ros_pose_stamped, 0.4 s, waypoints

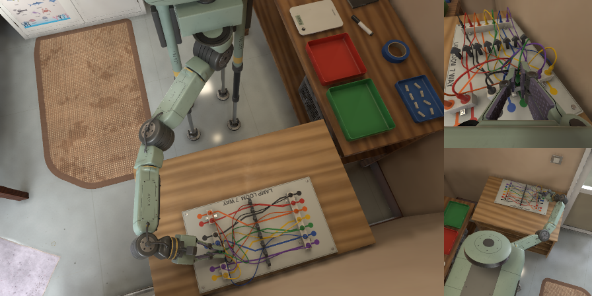R 883 -161 72, 31 81 -49, 94 -35 1, 8. Base. Camera 851 -136 1038, -31 8 -95, 26 97 0
pose: {position: {x: 0.8828, y: -0.1612, z: 0.0716}, orientation: {x: -0.708, y: -0.497, z: -0.415, w: 0.284}}
gripper: {position: 0.0076}
base: {forward: 0.0000, left: 0.0000, turn_left: 0.000}

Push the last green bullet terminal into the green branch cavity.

pose: {position: {x: 0.8828, y: -0.1617, z: 0.0582}, orientation: {x: -0.710, y: -0.497, z: -0.410, w: 0.285}}
gripper: {position: 0.0000}
base: {forward: 0.0000, left: 0.0001, turn_left: 0.000}
